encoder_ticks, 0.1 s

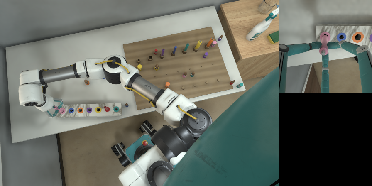R joints 81 -8 -82 58 -105 91 41, 526 225 122, 2 1 -100, -92 -40 -2, 11, tips 0 -16 199, 9 4 199, -8 4 199. Torso joints 385. Base. Camera 91 1 1212, 20 -16 -97, -62 -79 0
2964,1954,1116,2702,854,3086,2515,11,0,-16,199,9,4,199,-8,4,199,385,0,0,2048

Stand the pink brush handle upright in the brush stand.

2963,1954,1115,2705,854,3085,2518,13,0,4,192,-12,-12,188,14,-13,187,385,0,0,2048
